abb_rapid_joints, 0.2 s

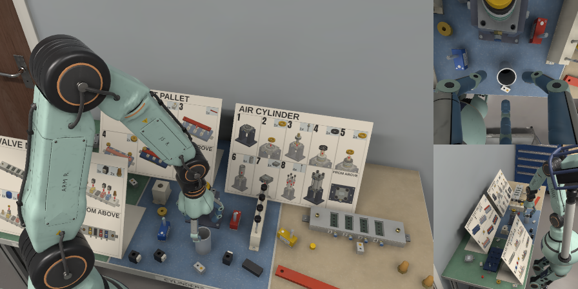R joints 40 9 138 13 23 62, 244 -216 120, 7 -5 -100, -40 -92 2, 69, tips 0 -46 147, 35 20 147, -35 20 147. Torso joints 283. Base. Camera -355 -417 979, 72 18 -67, 25 -97 0
MoveAbsJ [40.1,8.9,138.2,12.5,22.8,62.4], vmax, fine, tool0;
g_MoveTo 68.5;
Set_thumb [0.0,-45.7,146.8];
Set_index [35.1,20.1,146.6];
Set_middle [-35.3,20.2,146.8];
Set_torso [283.3];
Set_base [0.0,0.0,0.0];

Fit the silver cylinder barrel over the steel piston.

MoveAbsJ [40.3,13.7,135.6,12.0,23.8,62.7], vmax, fine, tool0;
g_MoveTo 59.2;
Set_thumb [0.0,-42.0,146.8];
Set_index [31.2,17.9,146.1];
Set_middle [-31.9,18.0,146.2];
Set_base [0.1,0.0,0.0];
